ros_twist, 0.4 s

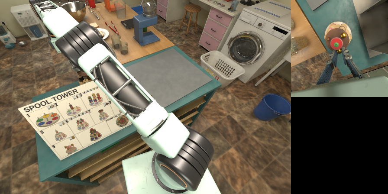R 634 304 205, 0 0 -100, -100 -3 0, 18. Base. Head -18 54. Camera -11 113 697, 56 -18 -81, -30 -95 0

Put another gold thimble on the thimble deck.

twist: {linear: {x: -0.003, y: -0.002, z: -0.014}, angular: {x: 0.00, y: 0.00, z: 0.00}}
gripper: {position: 0.015}
cmd_vel: {linear: {x: 0.000, y: 0.000}, angular: {z: 0.000}}
head: {pan: 0.00, tilt: 0.00}
